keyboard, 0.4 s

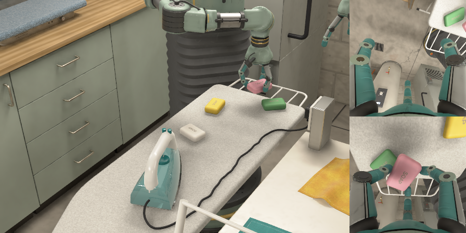R 260 843 1592, 0 100 1, -48 -1 88, 62, tips 0 -44 147, 31 19 146, -32 19 146. L 547 676 1555, 0 100 0, -99 0 -17, 142, tips 0 82 147, 71 -41 147, -71 -41 147. Camera 1799, -2 52 85, 100 4 0

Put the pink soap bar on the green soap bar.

R> d35 f2 s21 e15 x15
